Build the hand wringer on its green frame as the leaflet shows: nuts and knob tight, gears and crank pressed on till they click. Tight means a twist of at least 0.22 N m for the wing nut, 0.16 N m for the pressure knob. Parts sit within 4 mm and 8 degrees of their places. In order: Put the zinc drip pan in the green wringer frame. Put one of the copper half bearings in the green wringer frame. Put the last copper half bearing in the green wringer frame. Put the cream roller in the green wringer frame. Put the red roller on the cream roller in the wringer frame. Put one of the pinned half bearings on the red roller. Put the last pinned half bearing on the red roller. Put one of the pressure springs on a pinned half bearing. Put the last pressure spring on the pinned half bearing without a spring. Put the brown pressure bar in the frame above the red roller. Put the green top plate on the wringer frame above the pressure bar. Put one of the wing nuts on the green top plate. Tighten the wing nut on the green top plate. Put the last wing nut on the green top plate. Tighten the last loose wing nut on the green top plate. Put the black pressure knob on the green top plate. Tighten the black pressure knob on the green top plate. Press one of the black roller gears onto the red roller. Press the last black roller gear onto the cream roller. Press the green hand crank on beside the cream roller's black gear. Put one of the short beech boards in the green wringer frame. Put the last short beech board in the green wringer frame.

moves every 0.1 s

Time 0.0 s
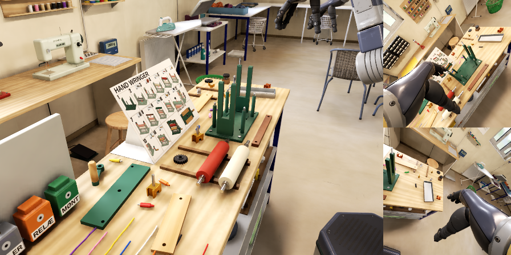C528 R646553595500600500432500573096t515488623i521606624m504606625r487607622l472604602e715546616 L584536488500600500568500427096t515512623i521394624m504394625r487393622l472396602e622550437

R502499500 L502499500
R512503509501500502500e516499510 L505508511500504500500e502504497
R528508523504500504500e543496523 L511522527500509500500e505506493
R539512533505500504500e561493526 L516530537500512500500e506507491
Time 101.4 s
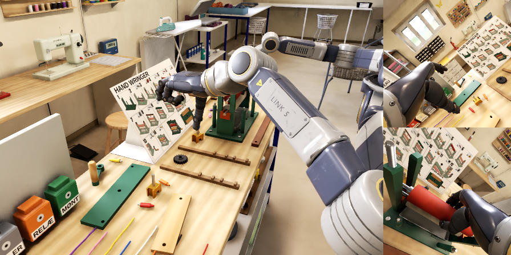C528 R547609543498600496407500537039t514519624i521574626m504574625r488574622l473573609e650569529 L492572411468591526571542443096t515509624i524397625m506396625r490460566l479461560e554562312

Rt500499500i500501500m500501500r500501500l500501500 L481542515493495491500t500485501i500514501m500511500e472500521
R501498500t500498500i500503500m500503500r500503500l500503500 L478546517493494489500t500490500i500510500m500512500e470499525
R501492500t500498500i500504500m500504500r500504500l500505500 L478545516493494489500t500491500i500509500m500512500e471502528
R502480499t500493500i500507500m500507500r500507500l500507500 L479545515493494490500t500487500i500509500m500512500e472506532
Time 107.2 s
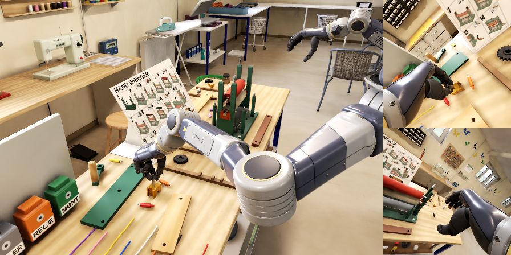C528 R608570549467591527430458558062t515508624i521585625m504586626r488586622l472587610e711573510 L472631426500600500589500454001t515463624i524447626m507447626r490460565l478461559e530574342

Lm499505498r500500497l501500497
Lm499504499r500499498
Lt501494498r500499498l500499498
hold
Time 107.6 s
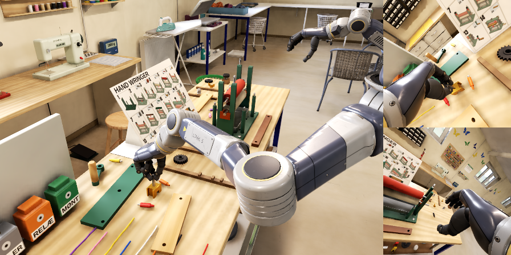C528 R608570549467591527430458558062t515508624i521585625m504586626r488586622l472587610e711573510 L472631426500600500589500454000t515463625i524448626m506448626r490459562l479460556e530574342

hold
hold
L501494500
L501488500
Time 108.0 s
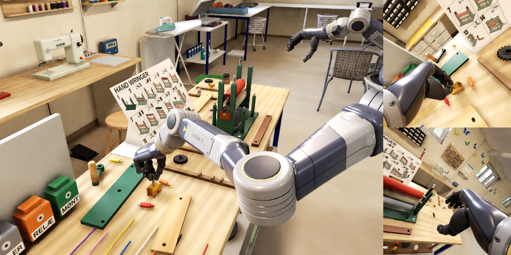C528 R607570549467591527430458558062t515508624i521585625m504586626r488586622l472587610e711573510 L472630426500600500589500454000t515462624i524447626m506449626r490459561l478460555e530574342

L500480500
L500473499
L501470499e497483499
L501472499t500495499r500499499l501500499e497483500
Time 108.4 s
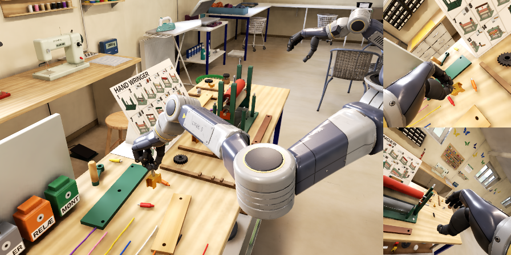C528 R607570549467591527430458558062t515508624i521585625m504586626r488586622l472587610e711573510 L472620426500600501589500454000t516462624i524447626m506449626r490459561l478460555e530568341

L501482499i499504498m500503498r500499498
Lt500494498
L501499500t500494498l500500499
hold
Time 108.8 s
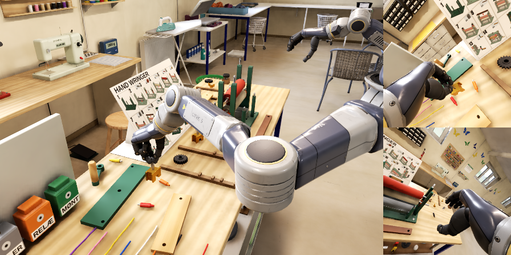C528 R607570549467591527430458558062t515508624i521585625m504586626r488586622l472587610e711573510 L472616426500600500589500454000t516462624i524447626m506450625r490458560l479460554e529566341

hold
hold
R480499501498497496500 L506483514500506500500
R458499503496494492500 L510468530500512500500
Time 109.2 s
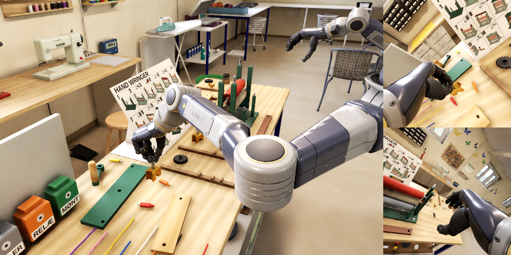C528 R604570549469592525428460557062t515508624i521585625m504586626r488586622l472587610e708571514 L473613428500600501587500451000t516462624i524447626m506450625r490458559l479460554e528565343

R449500504495494491500 L511463537500514500500e489480522
R450502504494494491500e452471529 L512464536500514500500
R452505502495494491500 L513462535500514500500
R454508501496494492500 L514462534500514500500
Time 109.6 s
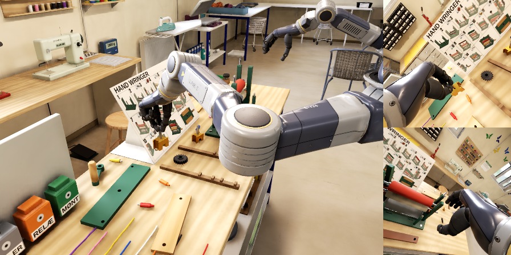C528 R582572551481597514418476552062t515508624i521585625m504586626r488586622l472587610e686558527 L478597445500600500574500433000t516461624i524447626m506450624r490458559l479460554e524556353

R455513501495494492500 L513462533500514500500
R455517502495494492500 L512462534500514500500
R456521503496494493500 L512463535501514500500
R458523503496494493500e451499501 L513464535501514500500
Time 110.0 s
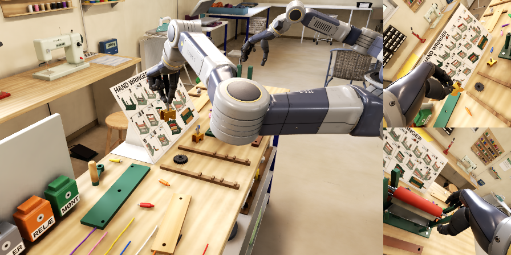C528 R561580552493600505411491545062t515508624i521585625m504586626r488586622l472587610e663556531 L483581460500600500558500418000t516461624i524447626m506450624r490458559l479460554e521550367

R465526501496495494500e459502498 L514464535500514501500
R474528501498497496500e468508496 L516464535500515501500e504482540
R487531501499499498500e483514497 L521468535500516500500e506483541
R497532500e495517499 L526473535500517500500e508488539
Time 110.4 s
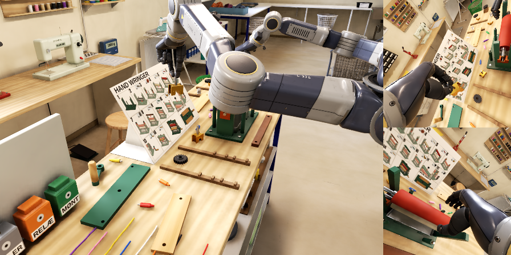C528 R549593552500600500409500541062t515508624i521585625m504586626r488586622l472587610e649559530 L489566476500600500537500407000t516461624i524447626m506451624r490458559l479460554e523543384

R501533499e501518499 L530482533501517500500e508493536
R502530500 L533488530501517500500e508496533
R501523499 L535493527500517501500e509498530
R500515498 L536497526500518501500e510500529
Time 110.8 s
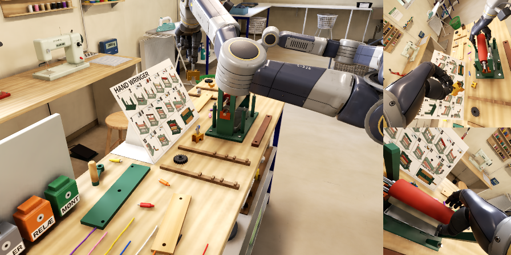C528 R549606553500600500409500541062t515508624i521585625m504586626r488586622l472587610e650565530 L503560491500600500511500401000t516461624i524447626m506450624r490458559l479460554e526540397

R501508498500499500500 L537499525500518500500e511501530
L537499525500517500500e513500530
L538499525500518500500e517500532
L538499525501518500500e519499533
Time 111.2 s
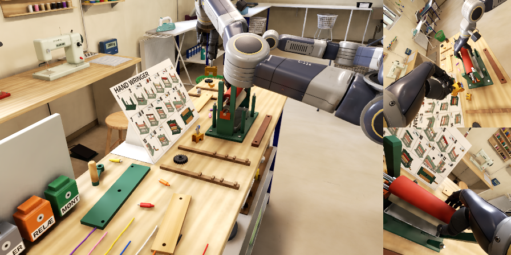C528 R549608552500600500408500540062t515508624i521585625m504586626r488586622l472587610e651567530 L519560503500600500483499401000t516461624i524447626m506450624r490458559l479460554e532540410

L537501525501517500500e521498533
L533505522500515500500
L522513513500510500500
L510521504500505500500
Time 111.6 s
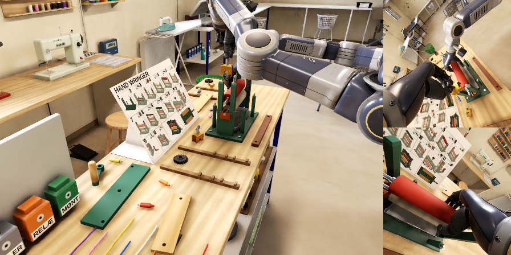C528 R550608553500600500408500540062t515508624i521585625m504586626r488586622l472587610e651567530 L533564513500600500462500408000t516461624i524447626m506450624r490458559l479460554e539541421

L502517499
L500509497
L501503498
hold
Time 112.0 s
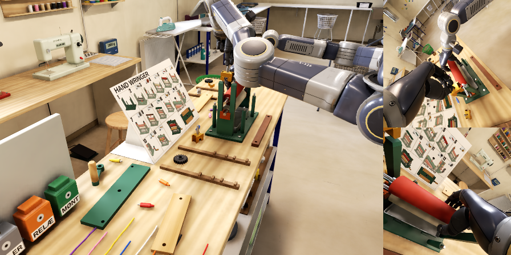C528 R549608552500600500408500540062t515508624i521585625m504586626r488586622l472587610e651567530 L533569513500600500461500408000t516461624i524447626m506451624r490458559l479460554e538545421

hold
hold
hold
hold
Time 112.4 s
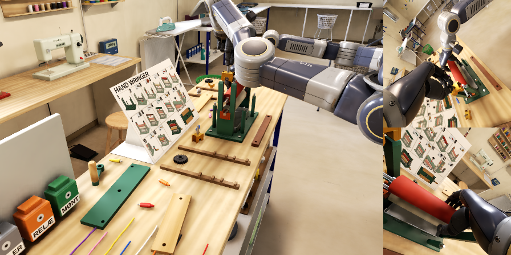C528 R549608553500600500408500540062t515508624i521585625m504586626r488586622l472587610e651567530 L534569514500600500461500408000t516461624i524447626m506451624r490458559l479460554e538545421

R499499498 L500499496
R499498498
hold
R500499498 L501499497
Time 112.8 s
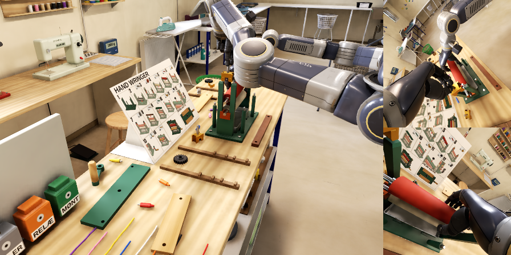C528 R549608552500600500408500540062t515508624i521585625m504586626r488586622l472587610e650567530 L533569513500600500461500408000t516461624i524447626m506451624r490458559l479460554e538545420

hold
hold
Rt500508500i500492500m500492500r500493500l500494500
Rt500512500i500488500m500488500r500488500l500490500
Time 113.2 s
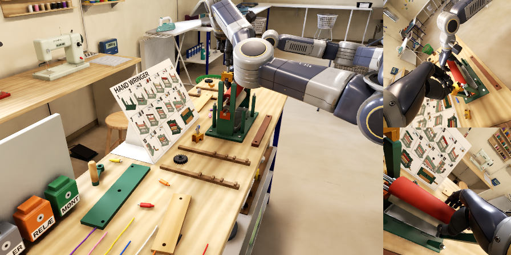C528 R549608552500600500408500540059t515510624i521583625m504584626r488584622l472586610e650567530 L534569513500600500461500408000t516461624i524447626m506451624r490458559l479460554e537545420

Rt500512500i500488500m500488500r500488500l500490499
Rt500510500i500495500m500494500r500493500l500491499
Rt500501500i500499500m500500499r500499500l500495500
Rt500508499i500498500m500499499r500499499
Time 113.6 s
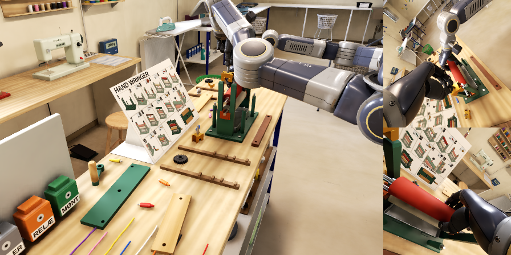C528 R549608552500600500408500540044t515516625i521575626m504575626r488575622l472573609e650567530 L534569513500600500461500408000t516461624i524447626m506451624r490458559l479460554e537545420

Rt501513498i500495499m500497499r500498499
Rt501514497i500494499
Rt501516497i499491498m500494499r500498500
hold
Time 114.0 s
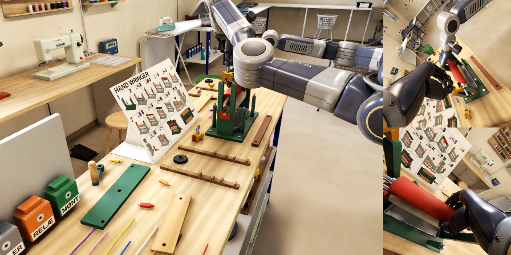C528 R549608552500600500408500540042t515518624i521575625m504576625r487576622l472573610e650567530 L534569513500600500461500408000t516461624i524447626m506451624r490458559l479460554e537545420

hold
Ri500492499
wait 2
R501499498
R503499497500501500500
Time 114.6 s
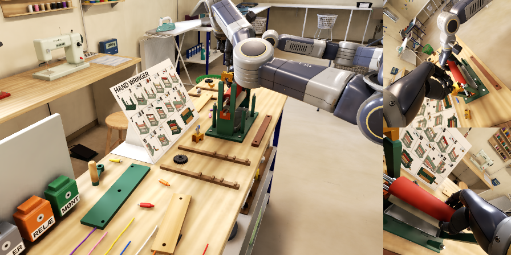C528 R549608552500600500408500540042t515518624i521575625m504575626r487576622l472573610e650567530 L534569513500600500461500408000t516461624i524447626m506451624r490458559l479460554e537545420

R505499496
R505499496
R504499497
hold
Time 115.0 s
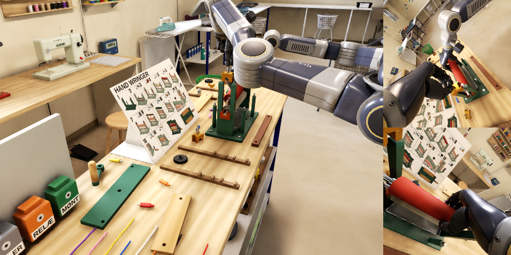C528 R550608552500600500409500541042t515518624i521575625m504575626r487576622l472573610e652567530 L534569513500600500461500408000t516461624i524447626m506451624r490458559l479460554e537545420

hold
R501499498500502500500
R502499498500503500500
hold
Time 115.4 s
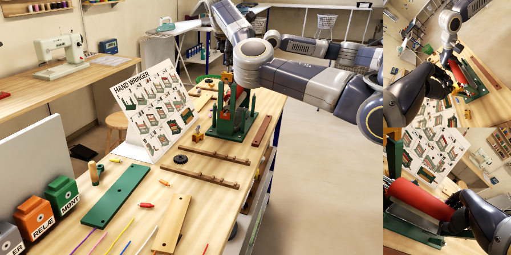C528 R551608552500600500409500542042t514518624i521575625m504575626r487576622l472574610e652567530 L533569513500600500461500408000t516461624i524447626m506451624r490458559l479460554e537545420

hold
hold
R501499498500502500500
R501499498500503500500
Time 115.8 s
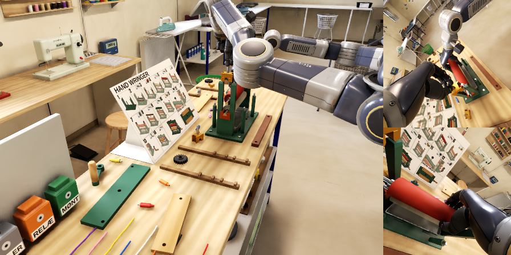C528 R551608551500600500410500544042t514518624i521574625m504575626r487577622l472574610e652567530 L533569513500600500461500408000t516461624i524447626m506451624r490458559l479460554e537545420

hold
hold
Rt504515498 L502500498500504500500
L503501498500507500500
